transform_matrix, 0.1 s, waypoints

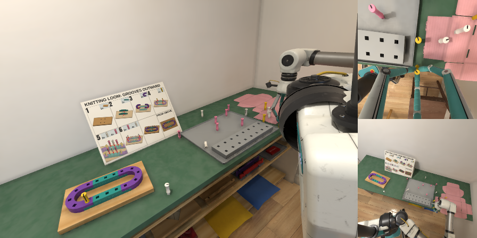R 113 -586 847, 0 0 -100, -77 -64 0, 8, tips 0 -11 199, 9 5 198, -9 5 199. Base. Camera 159 288 1271, 48 -76 -44, -87 -49 -11
matrix: 0.643 -0.766 -0.001 0.113 -0.766 -0.643 0.003 -0.586 -0.003 -0.001 -1.000 0.847; gripper: 0.008; thumb: 0.000 -0.011 0.199; index: 0.009 0.005 0.198; middle: -0.009 0.005 0.199
base: 0.000 0.000 0.000

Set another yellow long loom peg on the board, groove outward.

matrix: 0.649 -0.761 -0.002 0.113 -0.761 -0.649 -0.004 -0.586 0.001 0.004 -1.000 0.848; gripper: 0.000; thumb: 0.000 -0.004 0.196; index: -0.001 0.000 0.195; middle: 0.001 -0.001 0.195
